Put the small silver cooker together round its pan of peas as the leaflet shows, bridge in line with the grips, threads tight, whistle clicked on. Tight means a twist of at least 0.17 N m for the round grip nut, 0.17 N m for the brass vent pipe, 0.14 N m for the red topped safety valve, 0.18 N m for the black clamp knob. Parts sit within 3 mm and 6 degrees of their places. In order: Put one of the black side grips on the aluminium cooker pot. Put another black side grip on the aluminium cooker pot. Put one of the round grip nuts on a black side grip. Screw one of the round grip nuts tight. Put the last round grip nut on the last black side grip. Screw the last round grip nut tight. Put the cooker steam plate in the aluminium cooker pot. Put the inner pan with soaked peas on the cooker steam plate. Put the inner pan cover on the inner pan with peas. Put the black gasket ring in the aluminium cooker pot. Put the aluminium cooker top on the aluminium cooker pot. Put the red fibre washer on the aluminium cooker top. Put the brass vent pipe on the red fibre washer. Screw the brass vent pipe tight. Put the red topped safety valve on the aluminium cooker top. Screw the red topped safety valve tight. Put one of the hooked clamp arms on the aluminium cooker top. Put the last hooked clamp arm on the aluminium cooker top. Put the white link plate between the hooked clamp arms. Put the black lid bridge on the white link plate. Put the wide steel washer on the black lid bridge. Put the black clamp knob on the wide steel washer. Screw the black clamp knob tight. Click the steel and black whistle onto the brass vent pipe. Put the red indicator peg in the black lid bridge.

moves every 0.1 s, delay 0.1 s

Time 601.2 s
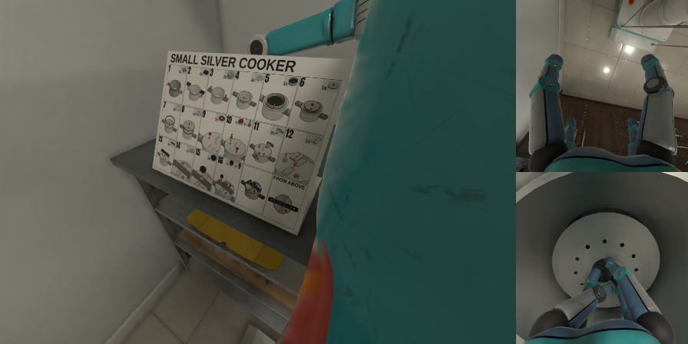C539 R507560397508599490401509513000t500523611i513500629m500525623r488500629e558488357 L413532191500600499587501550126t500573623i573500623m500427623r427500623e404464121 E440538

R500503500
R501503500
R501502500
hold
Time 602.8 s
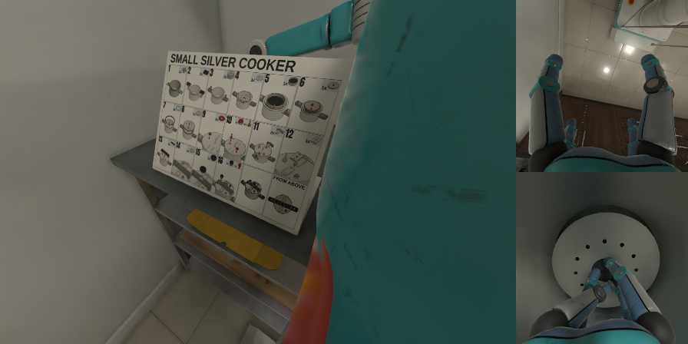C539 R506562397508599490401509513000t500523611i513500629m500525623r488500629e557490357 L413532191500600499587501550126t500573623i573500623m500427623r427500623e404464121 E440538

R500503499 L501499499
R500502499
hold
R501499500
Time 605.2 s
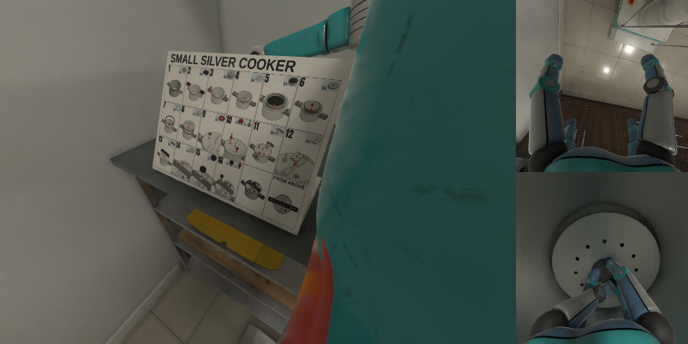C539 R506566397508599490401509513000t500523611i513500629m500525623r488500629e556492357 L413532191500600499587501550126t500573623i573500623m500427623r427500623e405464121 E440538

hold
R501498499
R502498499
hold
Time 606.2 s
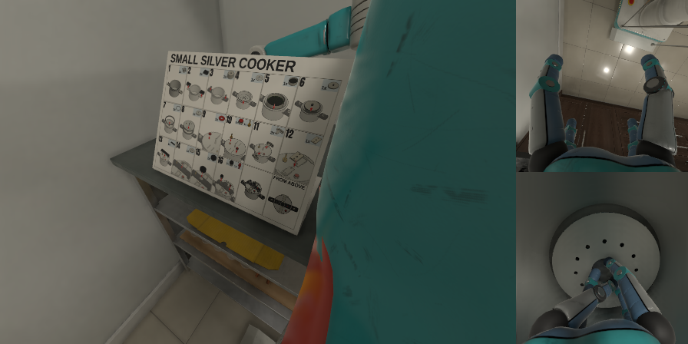C539 R506566397508599490401509513000t500523611i513500629m500525623r488500629e556492357 L413532191500600499587501550126t500573623i573500623m500427623r427500623e405464121 E440538

hold
hold
Rt500499501i502500500m500495498r501500500
Rt500495503i464500472m500466477r537500469
Rt500486504i456500421m500451441r542500416
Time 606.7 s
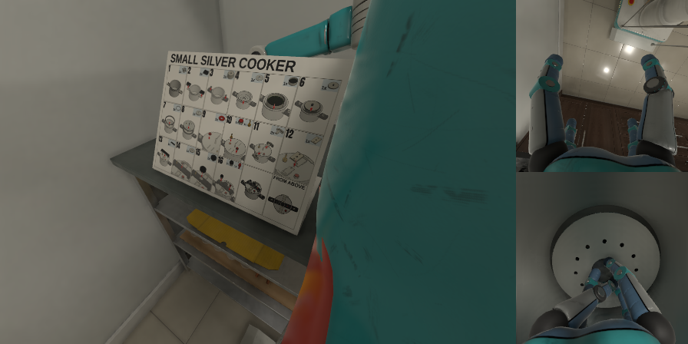C539 R506566396508599490401509513000t500522611i512500629m500525623r488500628e557491357 L413532191500600499587501550126t500573623i573500623m500427623r427500623e405464121 E440538

Rt500477505i490500394m500461410r510500394
Rt500480500i498500394m500481396r494500395
Rt500485502
Rt500491502
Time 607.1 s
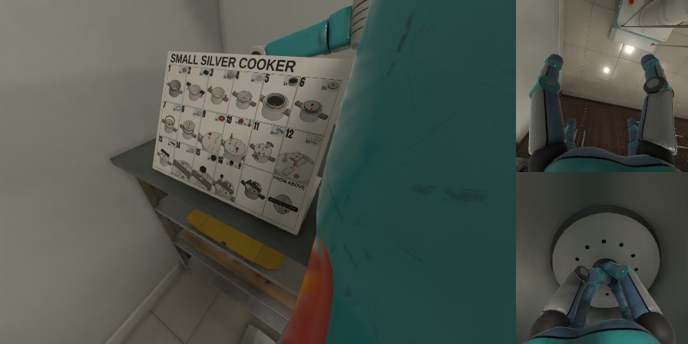C539 R506566396508599490401509513000t500506610i503500622m500512613r498500618e557491357 L413532191500600499587501550126t500573623i573500623m500427623r427500623e405464121 E440538

Rt500494505m500492408
Rt500496506r498500400
R501495500
R500499500t500497508
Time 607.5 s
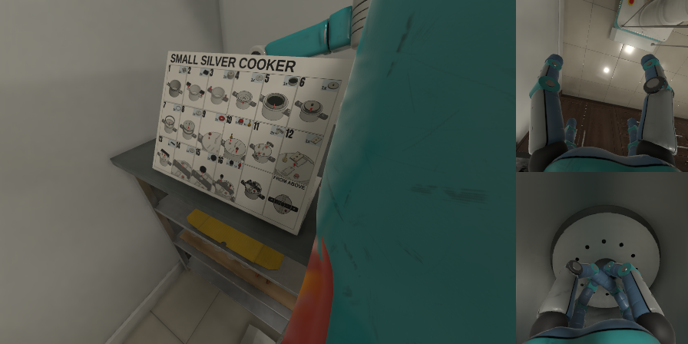C539 R506566396508599490401509513000t500500603i502500616m500507604r496500614e557491357 L413532191500600499587501550126t500573623i573500623m500427623r427500623e405464121 E440538

Rt500494512
Rt500492514
Rt500493516m500497416
R501498499t500495516
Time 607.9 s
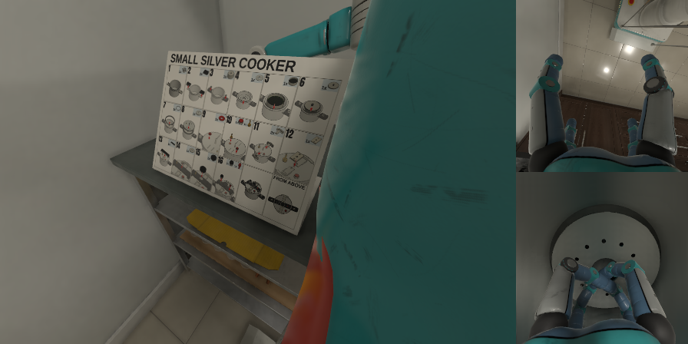C539 R506566397508599490401509513000t500501599i502500609m500508601r495500609e557492357 L413532191500600499587501550126t500573623i573500623m500427623r427500623e405464121 E440538

Rt500494517m500495418
R501493500t500495516r499500408
R501486500t500493517
R501476500t500495516m500493417
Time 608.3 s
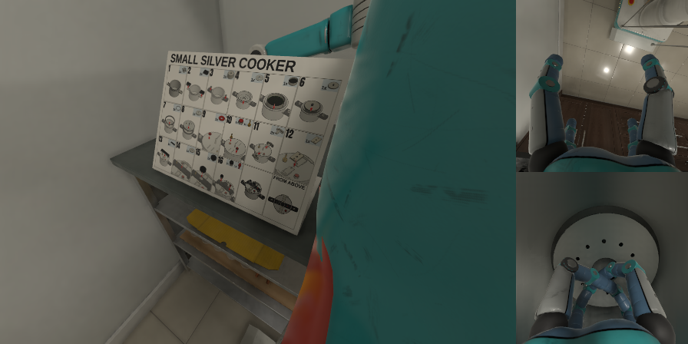C539 R506564396508599490401509513000t500501598i501500609m500508600r495500608e557491357 L413532191500600499587501550126t500573623i573500623m500427623r427500623e405464121 E440538

R500468501t500492517m500497417
R500464501t500495516
R500466499t500492518m500496417
R502465499t500494517
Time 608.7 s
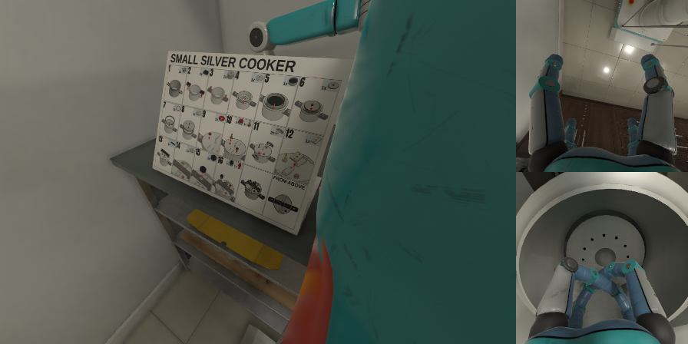C539 R507551397508599491401509513000t500501598i501500609m500508600r495500608e559485358 L413532191500600499587501550126t500573623i573500623m500427623r427500623e405464121 E440538

R506464500501501501500m500495418
R512466500502501502500t500495516
R518469498503501502500t500493517m500494418
R522472498504502503500t500495516m500493417
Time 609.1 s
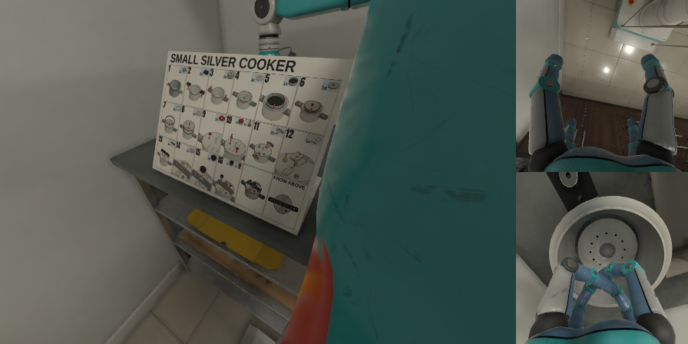C539 R510537397506600493401507514000t500501598i501500609m500508600r495500608e565476358 L413532191500600499587501550126t500573623i573500623m500427623r427500623e405464121 E440538

R523475498504502503500t500492517
R520479497503502503500t500495516m500497417
R516485497502501502500t500492518
R510491498501501501500t500494517m500496417
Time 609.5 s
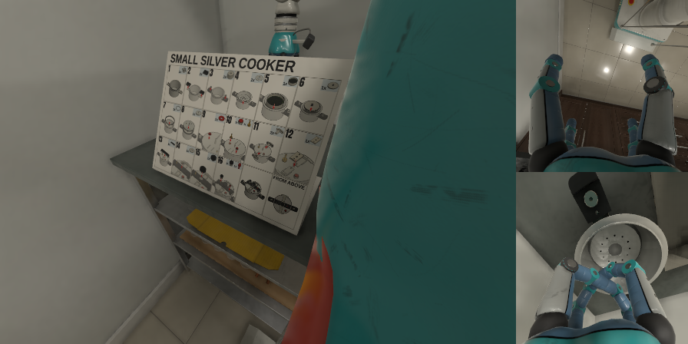C539 R519528396501600498402502517000t500501598i501500609m500508600r495500608e575462354 L413532191500600499587501550126t500573623i573500623m500427623r427500623e404464121 E440538

Rm500495418
Rt500495516
R500498500t500493517
Rt500495516m500494418
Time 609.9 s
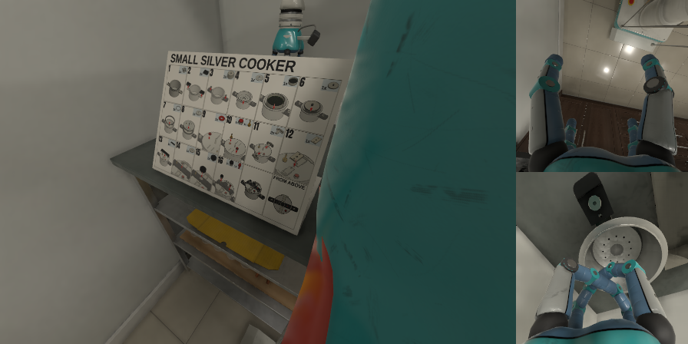C539 R520527395501600499402501518000t500501598i501500609m500508600r495500608e576457352 L413532191500600499587501550126t500573623i573500623m500427623r427500623e405464121 E440538

Rt500492517m500493417 B498500500
Rt500495516m500497417 B494500500
Rt500492518 B488500500
Rt500494517m500496417 B482500500
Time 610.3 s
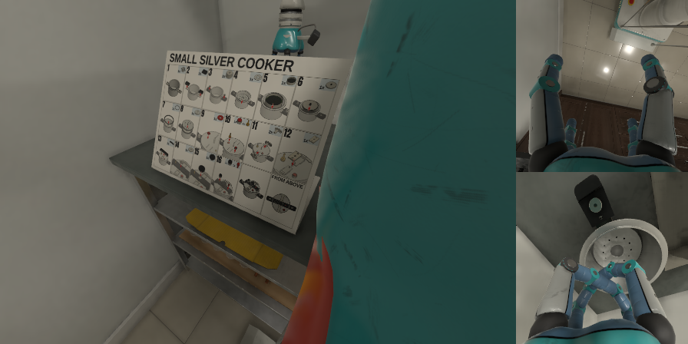C539 R521527395501600499402501518000t500501598i501500609m500508600r495500608e577457352 L413532191500600499587501550126t500573623i573500623m500427623r427500623e405464121 E440538

B477500499
Rt500495516m500495418 B471500499
Rt500493517 B466500499
Rt500495516m500494418 B461500499
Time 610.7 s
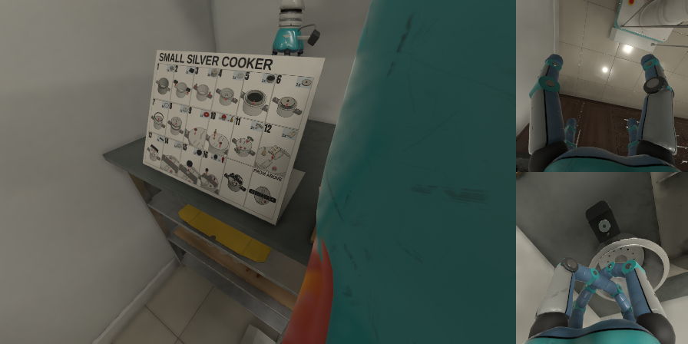C537 R523525396501600499402501518000t500501598i501500609m500508600r495500608e578456353 L416531191500600499587501550126t500573623i573500623m500427623r427500623e407463122 E440538

Rt500492517m500493417 B455500498
Rt500495516 B450500498
R502498499t500492518m500497417 B446500497
Rt500494517 B443500497
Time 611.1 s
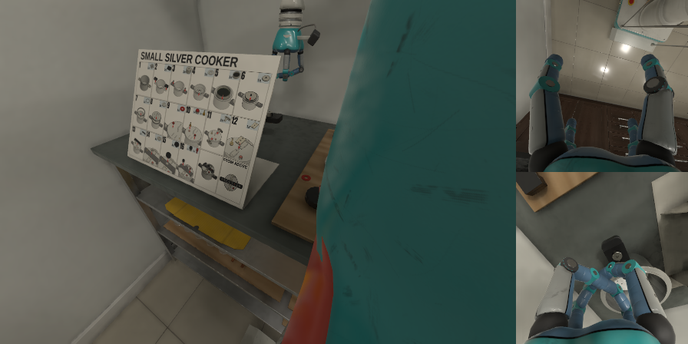C537 R524526397501600499402501517000t500501598i501500609m500508600r495500608e578457355 L418532192500600499586501550126t500573623i573500623m500427623r427500623e408464123 E440538

Rm500496417 B439500497
Rt500495516m500495418 B436500498
Rt500493517 B433500498
Rt500495516m500494418 B431500498
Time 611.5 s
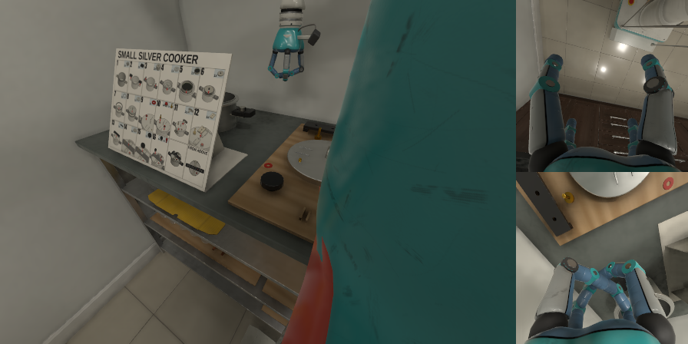C538 R525527395501600499402501518000t500501598i501500609m500508600r495500608e578458354 L418533191500600499587501550126t500573623i573500623m500427623r427500623e407465122 E440538

Rt500492517 B429500498
Rt500495516m500493417 B428500498
Rt500492518m500497417 B427500498
Rt500494517 B426500498
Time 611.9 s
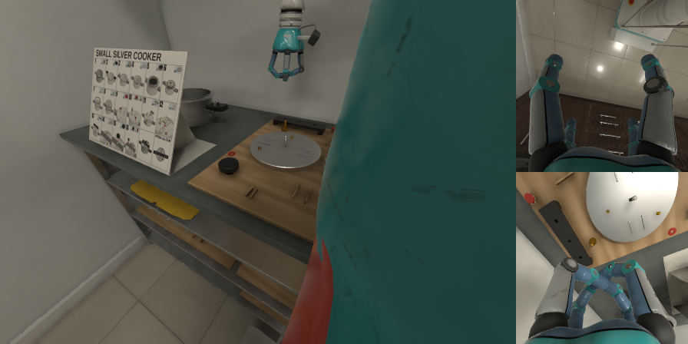C539 R528526392501600499402501518000t500501598i501500609m500508600r495500608e584457349 L420531188500600499587501550126t500573623i573500623m500427623r427500623e412464118 E440538

Rm500496417 B426500498
Rt500495516 B427500498
Rt500493517m500495418 L500499500 B428500497
Rt500495516 B429501497
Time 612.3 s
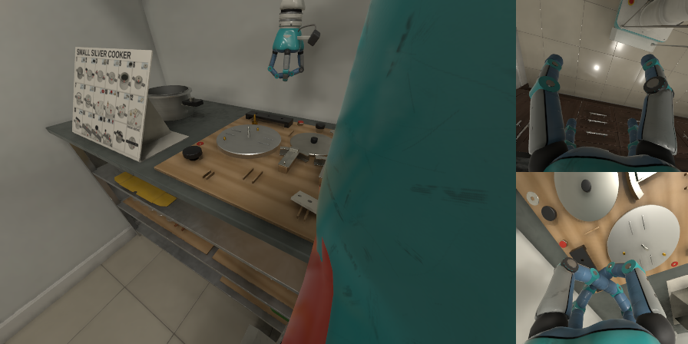C538 R524526394501600499402501517000t500501598i501500609m500508600r495500608e577457353 L418532189500600499586501550126t500573623i573500623m500427623r427500623e407464120 E440538

Rt500492517m500494418 B431500497
Rt500495516 B434500499
Rt500492518m500493417 B437500499
Rt500494517 B440500499
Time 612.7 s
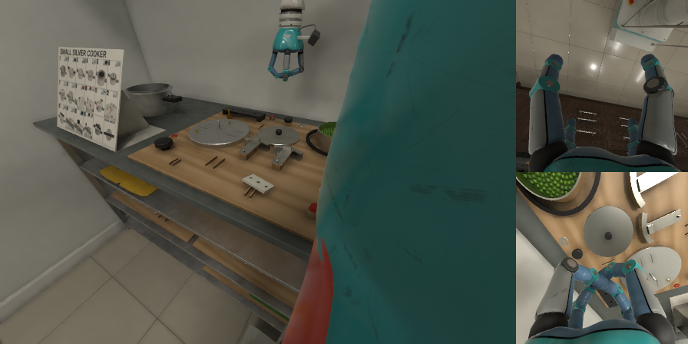C538 R523527396501600499401501517000t500501598i501500609m500508600r495500608e576458355 L417532191499600499586501551126t500573623i573500623m500427623r427500623e406465122 E440538

Rm500497417 B443500499
Rt500495516 B447500498
Rt500493517m500496417 B452500498
Rt500495516 B457500498
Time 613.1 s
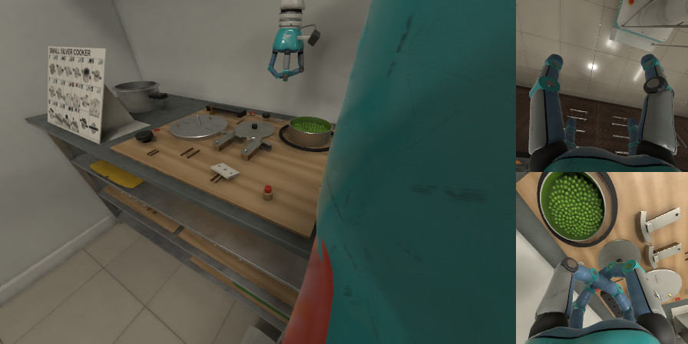C537 R524525396501600499402501518000t500501598i501500609m500508600r495500608e578456355 L416531193499600499587501550126t500573623i573500623m500427623r427500623e405463124 E440538

Rt500492517m500495418 B461500498
Rt500495516 B466500498
Rt500492518m500494418 B472500498
Rt500494517 B477500498
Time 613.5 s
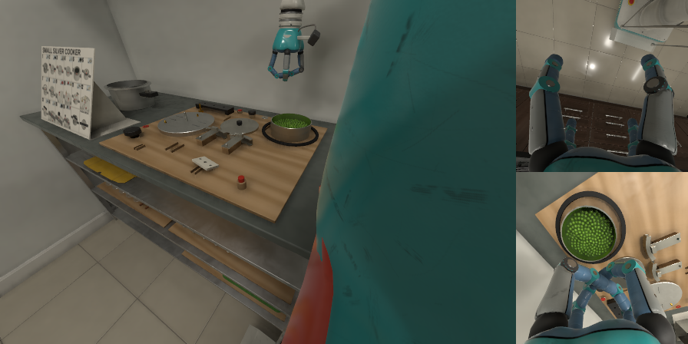C538 R523528396501600499402501518000t500501598i501500609m500508600r495500608e578459354 L417534192499600499587501550126t500573623i573500623m500427623r427500623e407466122 E440538

Rm500493417 B483500498
Rt500495516 B489500498
Rt500493517m500497417
Rt500495516m500496417
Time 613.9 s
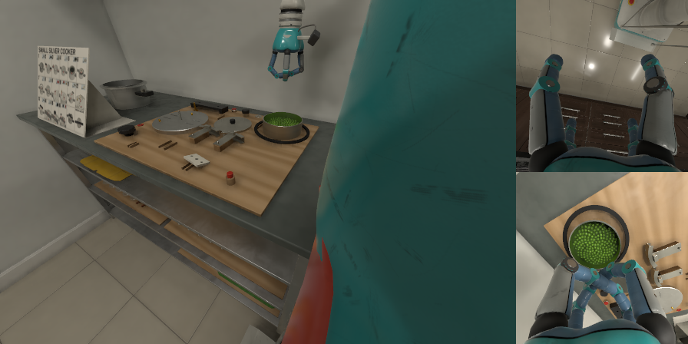C538 R521528395501600499401501517000t500501598i501500609m500508600r495500608e577459353 L416534190499600499586501551126t500573623i573500623m500427623r427500623e409466119 E440538

Rt500492517
Rt500495516
Rt500492518m500495418
Rt500494517
